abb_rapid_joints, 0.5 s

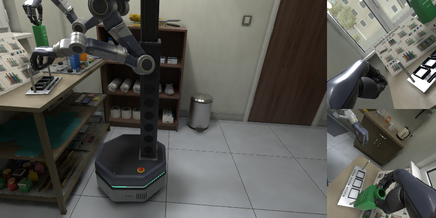R joints 10 69 -19 73 63 -115 -43, 526 -85 1097, 0 -1 -100, 12 99 -1, 20, tips 15 30 124, 24 65 125, 6 65 125, -10 43 56, -22 42 51. L joints -2 -31 33 135 56 -50 -41, 371 259 933, 49 -8 -87, -85 14 -50, 0, tips 14 -47 122, 22 -51 125, 3 -49 124, -12 -51 122, -28 -53 110. Torso joints 578. Base. Camera -144 1173 1199, -5 -89 -45, -100 3 5
T_ROB_R: MoveAbsJ [9.7,68.7,-18.5,73.4,63.0,-115.4,-43.0], vmax, fine, tool0;
T_ROB_R: g_MoveTo 19.7;
T_ROB_R: Set_thumb [15.3,30.1,124.1];
T_ROB_R: Set_index [24.1,64.6,125.1];
T_ROB_R: Set_middle [6.3,65.1,125.0];
T_ROB_R: Set_ring [-10.4,43.2,55.7];
T_ROB_R: Set_little [-22.0,42.0,50.8];
T_ROB_L: MoveAbsJ [-1.9,-31.3,33.4,134.6,56.1,-50.3,-40.6], vmax, fine, tool0;
T_ROB_L: g_MoveTo 0.0;
T_ROB_L: Set_thumb [13.5,-47.4,121.7];
T_ROB_L: Set_index [21.7,-50.6,125.3];
T_ROB_L: Set_middle [2.7,-48.5,124.0];
T_ROB_L: Set_ring [-12.3,-50.7,121.7];
T_ROB_L: Set_little [-28.0,-53.2,109.5];
Set_torso [577.9];
Set_base [0.0,0.0,0.0];

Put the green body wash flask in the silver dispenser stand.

T_ROB_R: MoveAbsJ [13.5,63.9,-38.9,75.1,76.2,-102.9,-49.3], vmax, fine, tool0;
T_ROB_R: g_MoveTo 4.9;
T_ROB_R: Set_thumb [17.3,45.0,119.1];
T_ROB_R: Set_index [22.1,55.7,122.1];
T_ROB_R: Set_middle [6.3,58.1,122.0];
T_ROB_R: Set_ring [-10.6,43.5,55.6];
T_ROB_R: Set_little [-21.3,41.2,51.4];
T_ROB_L: MoveAbsJ [-1.9,-31.3,33.5,134.6,56.2,-50.4,-40.6], vmax, fine, tool0;
T_ROB_L: Set_thumb [18.9,-72.4,107.0];
T_ROB_L: Set_index [19.1,-32.5,116.3];
T_ROB_L: Set_middle [4.3,-41.8,120.2];
T_ROB_L: Set_little [-27.8,-54.0,109.5];
